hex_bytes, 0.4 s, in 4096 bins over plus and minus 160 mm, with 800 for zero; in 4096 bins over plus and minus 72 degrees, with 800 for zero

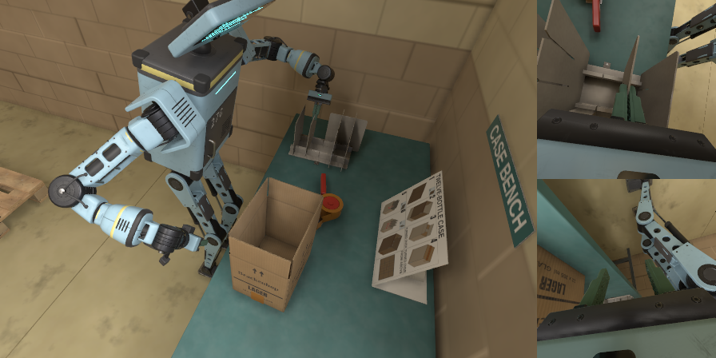R -225 963 622, 24 82 53, -91 0 41, 60. L 258 866 1265, -19 84 -50, -94 -1 34, 2. Base. Camera 1070, 3 72 70, 100 -4 0

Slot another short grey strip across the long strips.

800800800800800800749A2D822494800800800FFF800800800
